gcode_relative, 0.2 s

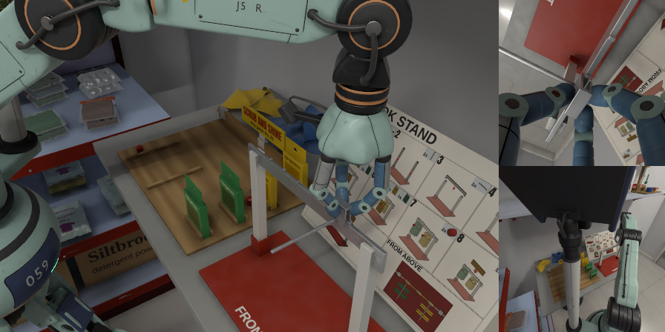R 632 7 277, -4 -2 -100, 70 71 -4, 11, tips 0 -15 147, 11 7 146, -10 8 147. Base. Camera 641 -471 672, -23 78 -58, 97 25 -4

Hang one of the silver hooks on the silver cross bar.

G91 G1 X1.0 Y0.1 Z-3.1 A0.0 B0.0 C0.0 S0.2
